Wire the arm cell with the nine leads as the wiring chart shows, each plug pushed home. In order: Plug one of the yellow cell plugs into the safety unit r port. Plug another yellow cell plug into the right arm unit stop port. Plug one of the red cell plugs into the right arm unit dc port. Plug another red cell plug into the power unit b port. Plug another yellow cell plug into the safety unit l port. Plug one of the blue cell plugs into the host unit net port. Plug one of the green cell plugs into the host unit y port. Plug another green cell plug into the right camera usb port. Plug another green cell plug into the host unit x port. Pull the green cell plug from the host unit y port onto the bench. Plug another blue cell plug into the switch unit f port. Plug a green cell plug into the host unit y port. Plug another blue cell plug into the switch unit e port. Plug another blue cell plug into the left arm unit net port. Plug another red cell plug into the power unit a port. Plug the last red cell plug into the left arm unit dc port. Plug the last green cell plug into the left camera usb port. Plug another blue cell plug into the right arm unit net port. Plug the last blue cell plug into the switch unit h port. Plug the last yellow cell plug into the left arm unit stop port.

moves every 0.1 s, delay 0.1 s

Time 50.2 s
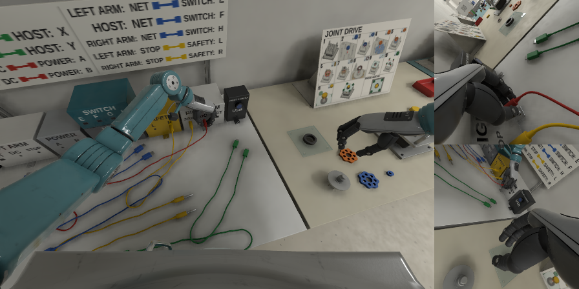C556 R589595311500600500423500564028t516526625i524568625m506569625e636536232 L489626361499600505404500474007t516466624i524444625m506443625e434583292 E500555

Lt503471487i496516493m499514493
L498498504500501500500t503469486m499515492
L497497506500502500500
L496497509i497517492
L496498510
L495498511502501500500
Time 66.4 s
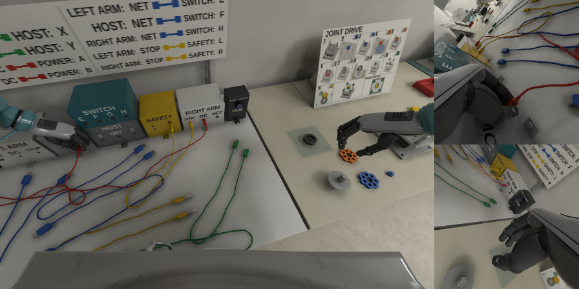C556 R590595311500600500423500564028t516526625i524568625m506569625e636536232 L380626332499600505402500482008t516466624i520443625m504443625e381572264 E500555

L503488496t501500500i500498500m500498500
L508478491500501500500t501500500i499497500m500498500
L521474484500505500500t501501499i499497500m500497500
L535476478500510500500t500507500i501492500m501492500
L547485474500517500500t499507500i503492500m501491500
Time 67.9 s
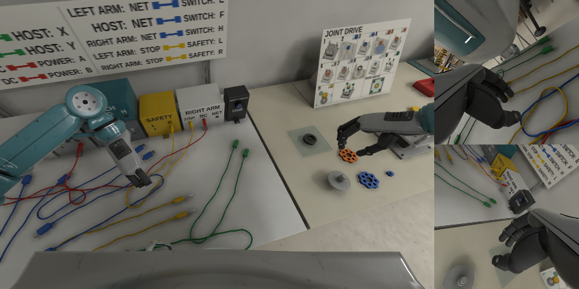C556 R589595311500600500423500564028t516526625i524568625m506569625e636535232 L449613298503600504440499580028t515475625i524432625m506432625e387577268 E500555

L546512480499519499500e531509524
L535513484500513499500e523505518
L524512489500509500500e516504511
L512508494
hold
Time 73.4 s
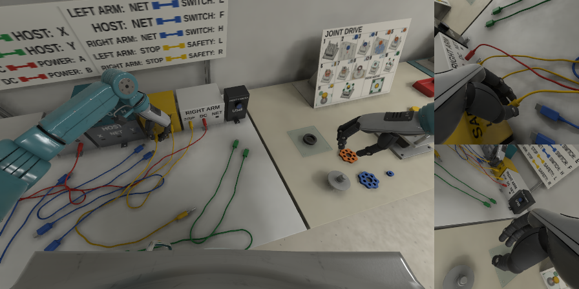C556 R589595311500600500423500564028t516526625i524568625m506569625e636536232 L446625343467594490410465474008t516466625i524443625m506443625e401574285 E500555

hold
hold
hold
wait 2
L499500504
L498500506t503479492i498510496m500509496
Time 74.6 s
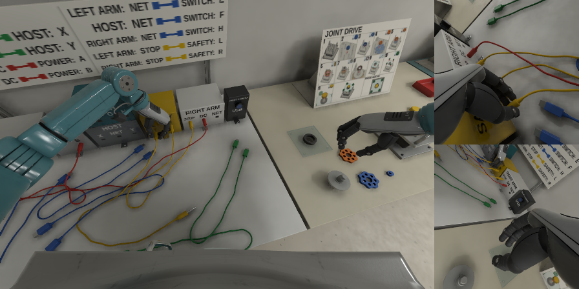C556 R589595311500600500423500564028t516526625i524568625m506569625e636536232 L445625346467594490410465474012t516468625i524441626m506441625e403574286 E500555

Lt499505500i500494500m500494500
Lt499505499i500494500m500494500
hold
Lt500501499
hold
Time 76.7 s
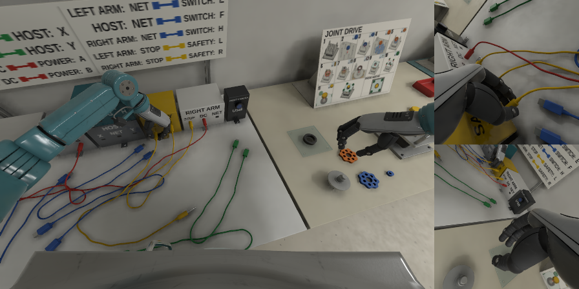C556 R589595311500600500423500564028t516526625i524568625m506569625e636536232 L445626345465594495409465476008t516466624i524444626m507443625e401575285 E500555

Lt503469486i496517492m498514492
L499500505t503468485i497518492m498515492
L498500510t503467484i497518492
L496499512
L497500512501501500500
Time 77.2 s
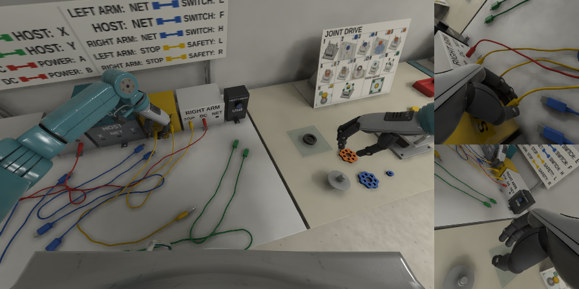C556 R589595311500600500423500564028t516526625i524568625m506569625e636536232 L444626347465594495409465476007t517466624i525444625m509444625e402574286 E500555

L496499513501502500500
L495499514
L496499512
L497499507
hold
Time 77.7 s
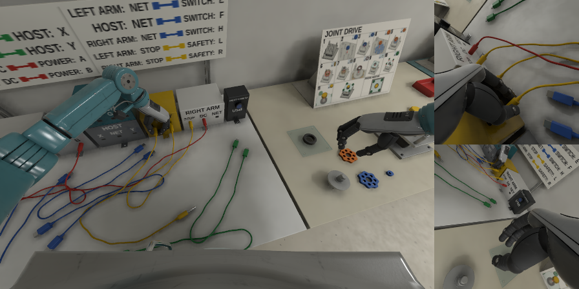C555 R589595311500600500423500564028t516526625i524568625m506569625e636536233 L443626351465594496409465478007t518465624i522443626m509443625e404573289 E500555

hold
L500499501
L501499496
L501499496
Lt502475489i499514494m497512494
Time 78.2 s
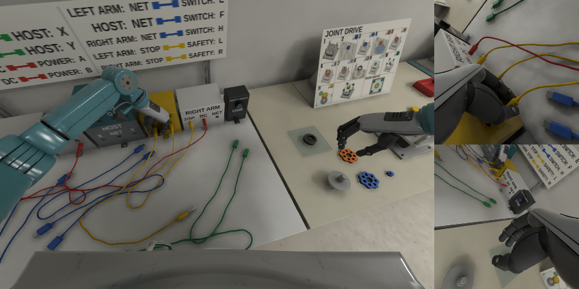C556 R589595311500600500423500564028t516526625i524568625m506569625e636536232 L443626350465594497409465478007t517466624i522443626m509443625e404574287 E500555

Lt501491497i500505498m499504498
L501498499t501500500i500499500m501500500
L501490495t501501500i499498500m501499500
L500480489t501501500i499498500m500498500
L495472480500499499500t500502500i499499500e478491490
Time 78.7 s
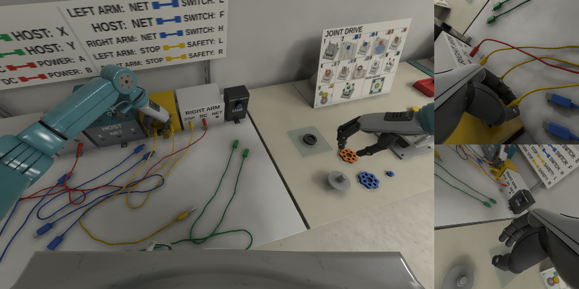C556 R589595311500600500423500564028t516526625i524568625m506569625e636536232 L444623348465594496409465478011t517467624i522441626m510441625e403573287 E500555

L489471470500498496500t500506500i500494500m500494500
L482475460501497493500t499508500i501491500m500491500
L477479453501495491500t498506500m498492500
L473482449501494489500
L472485449501493488500
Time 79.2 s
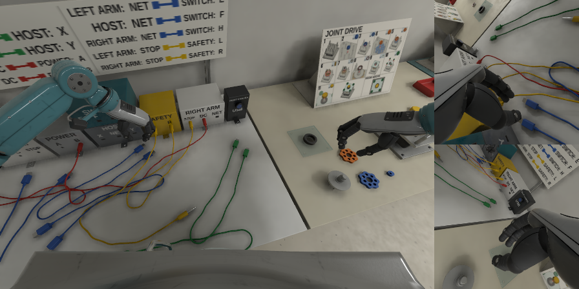C556 R589595311500600500423500564028t516526625i524568625m506569625e636535232 L436609329476597497407476471027t516474624i523433626m508432625e385569273 E500555

L471487449501493487500
L472487450502494488500m499500500
L475487454502495490500i501500499
L480488459501496492500
L484490469501497494500i501500500e501433469
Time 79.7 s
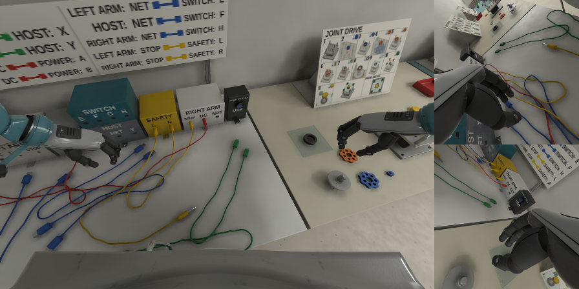C556 R590595311500600500423500564028t516526625i524568625m506569625e636535232 L422602302497600500408497460028t515475624i524432625m506432625e365533236 E500555

L487494479500498496500e504459479
L492497489500499498500
hold
L499500500
hold
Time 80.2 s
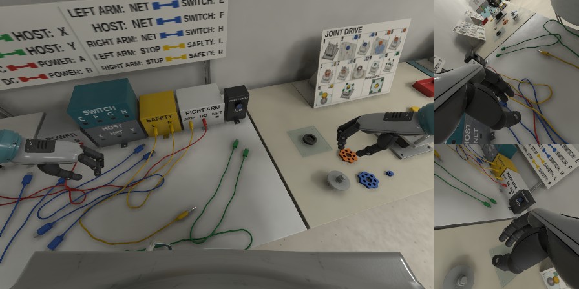C556 R589595311500600500423500564028t516526625i524568625m506569625e636536232 L418600296500600501409500459028t515475624i524432626m506432625e366522231 E500555

hold
L500500500 B500501501
B500503506
B500506516
B500511528
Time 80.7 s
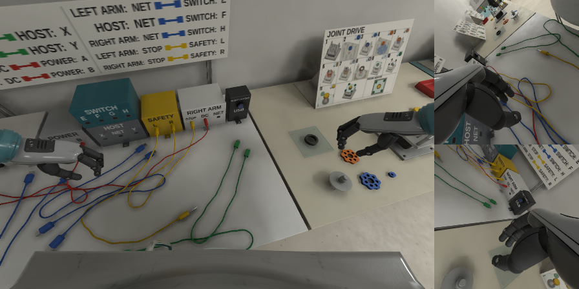C556 R589595311500600500423500564028t516525625i524568625m506569625e636536231 L418600296500600500409500459028t515475624i524432626m506432625e366522231 E500555

B499516539
B499519549
B499522558
B499525565
B498528570
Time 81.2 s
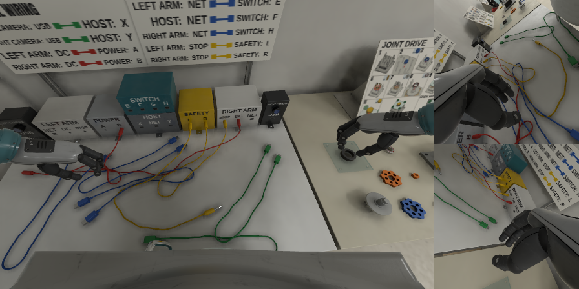C556 R589595311500600500423500564028t516526625i524568625m506569625e637536229 L418600296500600500409500459028t515475624i524432626m506432625e367522234 E500555

B498529574
B498530576
B498530577
B498529575
B498528572
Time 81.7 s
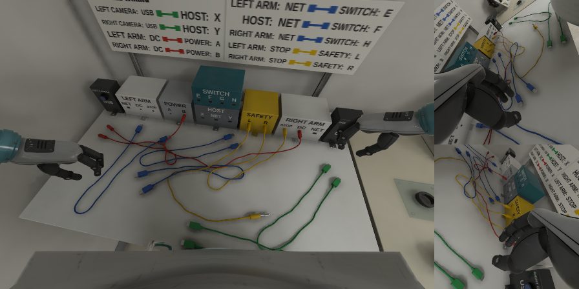C556 R589595311500600500423500564028t516526625i524568625m506569625e638536228 L418600296500600500409500459028t515475624i524432626m506432625e368522234 E500555

B499526567
B499523560
B499520552
B499517543
B500513532
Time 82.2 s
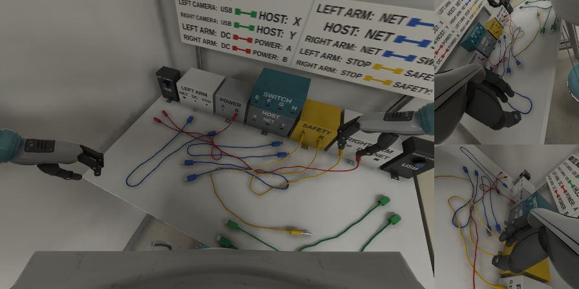C556 R590595311500600500423500564028t516526625i524568625m506569625e637536230 L418600296500600500409500459028t515475624i524432626m506432625e367522233 E500555

B500508521
B500503510
hold
hold
hold
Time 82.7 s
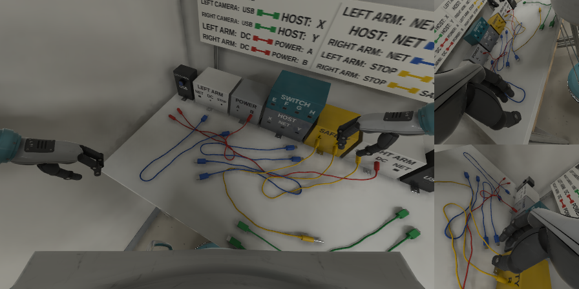C556 R589595311500600500423500564028t516526625i524568625m506569625e636536232 L418600296500600500409500459028t515475624i524432626m506432625e366522231 E500555

hold
hold
hold
R495506506501504499500
R489512513502508498500
R484517519503513497500
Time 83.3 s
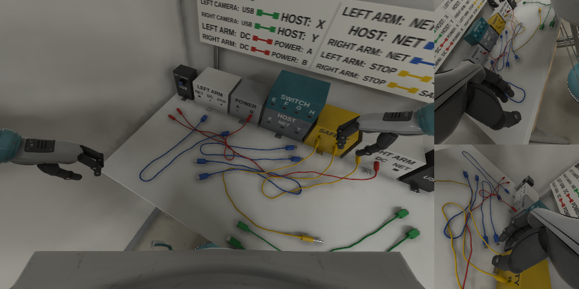C556 R589596312501600501425500566028t516526625i524568625m506569625e636536233 L418600296500600500409500459028t515475624i524432626m506432625e366522231 E500555

R482520522504518495500
R479522523504522494500
R479523525505524493500
R478523526505525493500
R478522527504525492500
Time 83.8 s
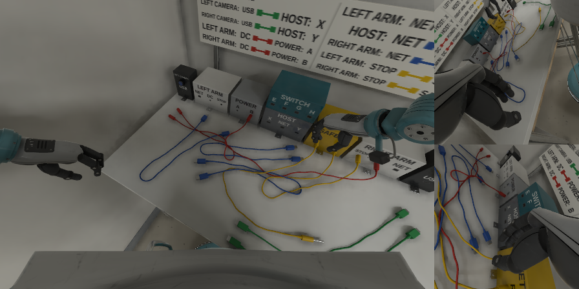C556 R580607324511599504451502587028t516526625i524568625m506569625e634547247 L418600296500600500409500459028t515475624i524432626m506432625e366522231 E500555

R479521526504523492500
R480520524503520493500
R483517519502515495500
R487513514501510496500
R493507508
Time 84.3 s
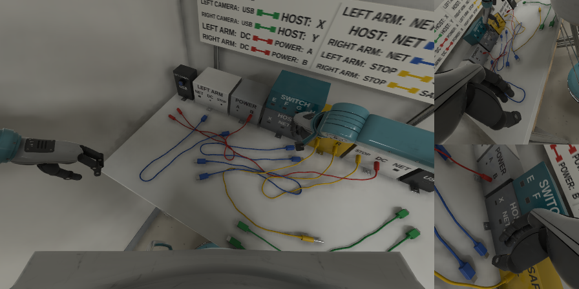C556 R569617336524597503487500599028t516526625i524568625m506569625e621564268 L418600296500600500409500459028t515475624i524432626m506432625e366522231 E500555

hold
R500500500500500500500
hold
R500503500m500499500
R501517500500499500500
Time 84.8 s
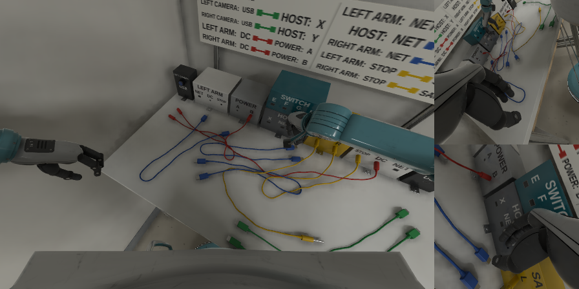C556 R568619338526597502491500600028t516526625i524568625m506569625e618567271 L418600296500600500409500459028t515475624i524432626m506432625e366522231 E500555

R503530499500498500500e499507496
R502531499500498500500e499507496
R501524500
R500517500
R500512500t499503500i500497500m500498500
